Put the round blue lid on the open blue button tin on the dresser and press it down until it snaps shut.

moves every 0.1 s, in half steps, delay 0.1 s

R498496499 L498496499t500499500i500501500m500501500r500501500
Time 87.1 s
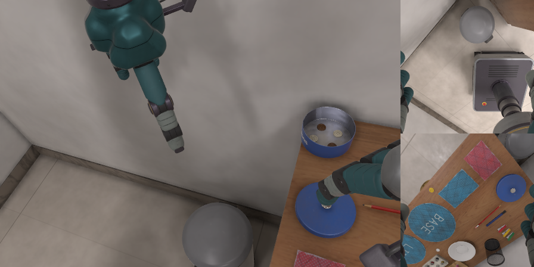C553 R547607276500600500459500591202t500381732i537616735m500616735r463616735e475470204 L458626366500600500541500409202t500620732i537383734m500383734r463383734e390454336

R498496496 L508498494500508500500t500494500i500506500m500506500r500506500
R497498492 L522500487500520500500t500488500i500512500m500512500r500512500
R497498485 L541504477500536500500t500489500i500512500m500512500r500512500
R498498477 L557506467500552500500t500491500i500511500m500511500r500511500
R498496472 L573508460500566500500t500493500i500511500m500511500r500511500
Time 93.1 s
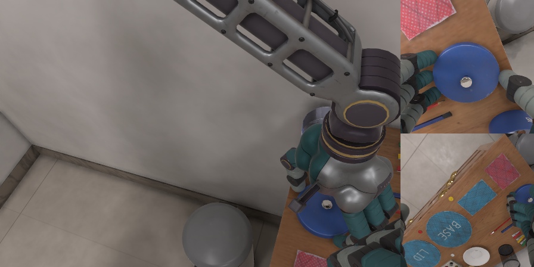C553 R546607254500600500459500591202t500381732i537616735m500616735r463616735e470464190 L540671323500600500434500575115t500570732i537438734m500428734r463438734e450519340

L499442502
L501428511500494500500
L505418528500482500500
L511426554500474500500e486486514
L518448578499474502500e492514522
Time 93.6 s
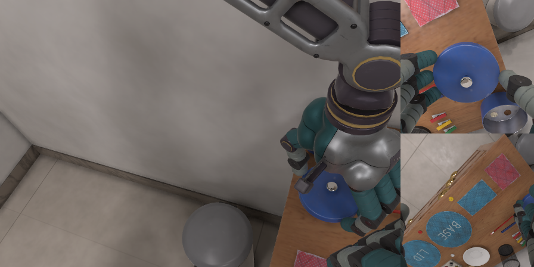C553 R546607253500600500459500591202t500381732i537616735m500616735r463616735e470464190 L542655327502600501428500570115t500570732i537438734m500428734r463438734e446510340

L517472594500474503500
L521490599499474502500
L520496596500472500500
L521498599501474498500
L520496591503476500500
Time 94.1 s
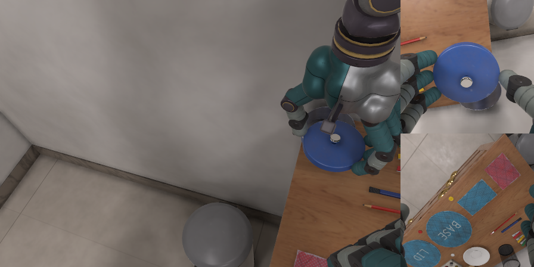C553 R546607254500600500459500591202t500381732i537616735m500616735r463616735e470464190 L547650351500600500414500550114t500570732i537438734m500428734r463438734e445515345

L515498578503480500500
L513498556503484497500
L509498542503488497500
L503498524504492498500
L499496510
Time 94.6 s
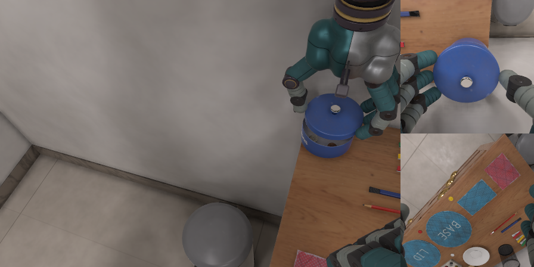C553 R546607254500600500459500591202t500381732i537616735m500616735r463616735e470464190 L551650368500600499407500536114t500570732i537438734m500428734r463438734e447525347

hold
hold
hold
hold
hold
L500496497
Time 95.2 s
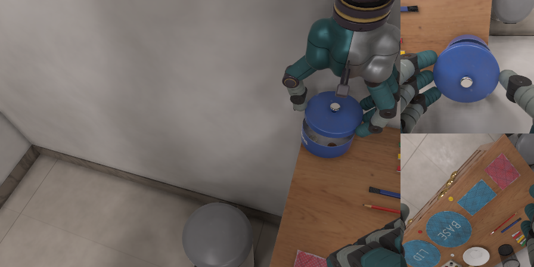C553 R546607254500600500459500591202t500381732i537616735m500616735r463616735e470464190 L551650368500600501407499536114t500570732i537438734m500428734r463438734e447525347

hold
hold
hold
L494508500
L492520501
L492528501
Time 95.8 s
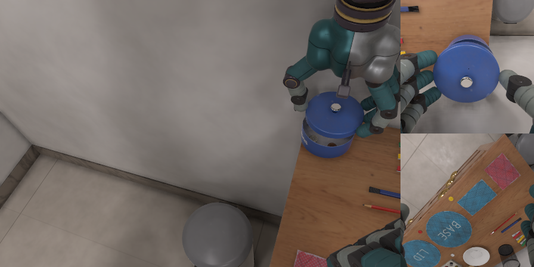C553 R546607254500600500459500591202t500381732i537616735m500616735r463616735e470464190 L551651368500600501407500536114t500570732i537438734m500428734r463438734e447525347

L494526500
L494520500
L496514499
L498510499
L498510499
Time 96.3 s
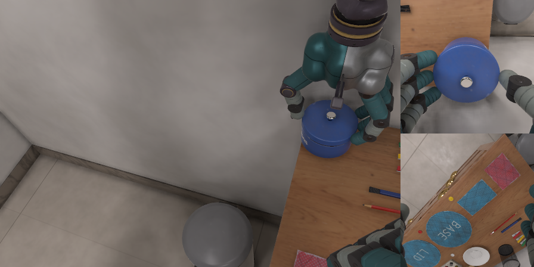C553 R546607254500600500459500591202t500381732i537616735m500616735r463616735e470464190 L550658369500600501407499536114t500570732i537438734m500428734r463438734e448529347

L497510500
L497512500
L497512497
L497512497
L497512497
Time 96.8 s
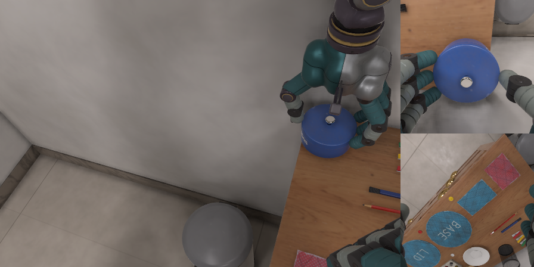C553 R546607254500600500459500591202t500381732i537616735m500616735r463616735e470464190 L550662369500600501407499536114t500570732i537438734m500428734r463438734e448531347

L496514499
L496518499
L496524499
Lt500470496i500514499m500519499
L496524499
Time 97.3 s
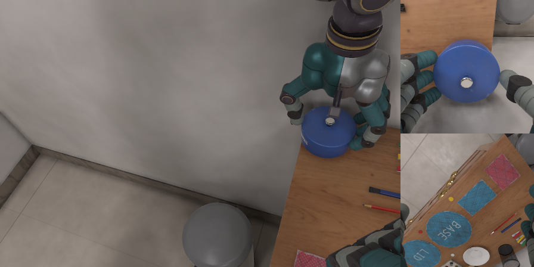C553 R545606253500600500459500591202t500381732i537616735m500616735r463616735e470464190 L550663369500600501407500536115t500571732i537438734m500428734r463438734e449533347

hold
hold
L496514499t500484499i500507500m500509500r500507500
L496504499t500499500i500500501m500500501r500500501
L496502499t500501500i500499500m500499500r500499500
Lt500501500i500498500m500499500r500499500
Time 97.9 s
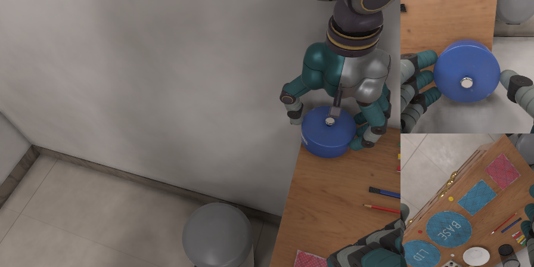C553 R546607254500600500459500591202t500381732i537616735m500616735r463616735e470464190 L550663369500600501407500536118t500573731i537437734m500427734r463437734e449532347

Lt500502500i500498500m500498500r500498500
L496496499t500502500i500498500m500498500r500497500
L496480499t500508500i500487500m500492500r500486500e497506503
L496460499t500513500i500482500m500487500r500478499
L497434500t500516500i500480500m500484500r500479500
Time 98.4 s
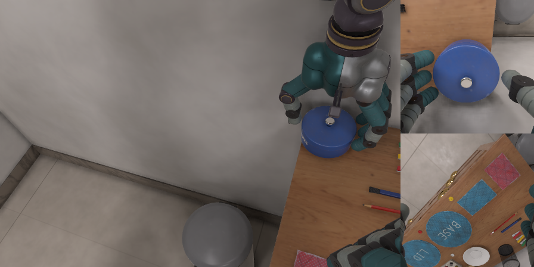C553 R546607254500600500459500591202t500381732i537616735m500616735r463616735e470464190 L550662369500600502407500536129t500578731i537429735m500421734r463428735e448532348

L496414499t500516500i500483500m500485500r500484500
L487398494t500509500m500492500r500492500
L469396490m500498500
L443410483m500503500
L424432478
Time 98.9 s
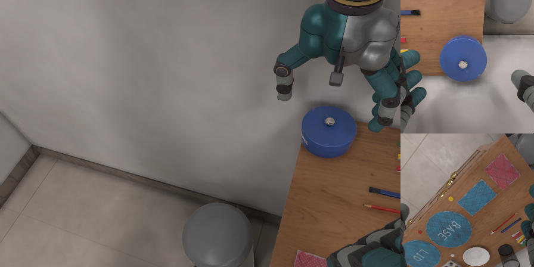C553 R546607254500600500459500591202t500381732i537616735m500616735r463616735e470464190 L544637366501600502407501536159t500593732i537409735m500407735r463408734e439509350

L423458476m500502500
L437478481
L464492490496500505500
hold
L497498500
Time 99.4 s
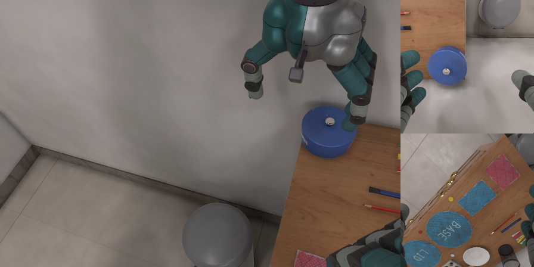C553 R545606254500600500459500591202t500381732i537616735m500616735r463616735e470464190 L532631362502600502407501536158t500594732i537409735m500408734r463408734e429496352

hold
hold
hold
hold
hold
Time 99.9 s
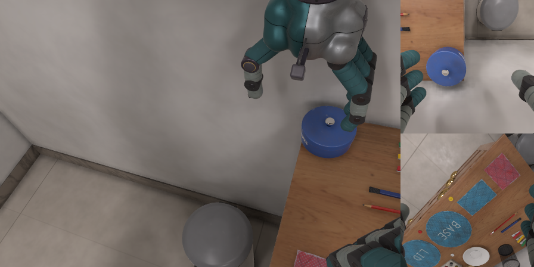C553 R545606254500600500459500591202t500381732i537616735m500616735r463616735e470464190 L532631362500600501407500536158t500594732i537409735m500408734r463408734e430497352

hold
hold
L498496499
hold
hold
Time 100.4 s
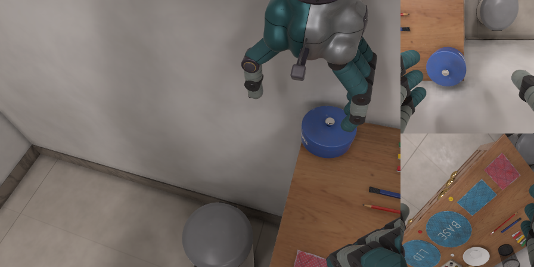C553 R546607254500600500459500591202t500381732i537616735m500616735r463616735e470464190 L532632362500600501407500536158t500594732i537409735m500408734r463408734e430497352

hold
hold
hold
hold
hold
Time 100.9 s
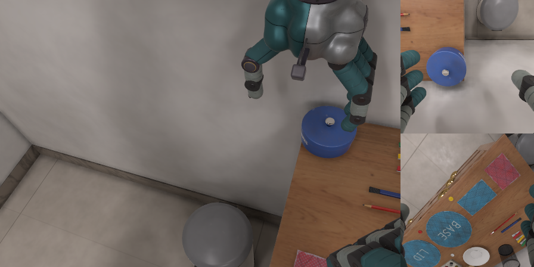C553 R546607254500600500459500591202t500381732i537616735m500616735r463616735e470464190 L532632362500600501407500536158t500594732i537409735m500408734r463408734e430497352

done
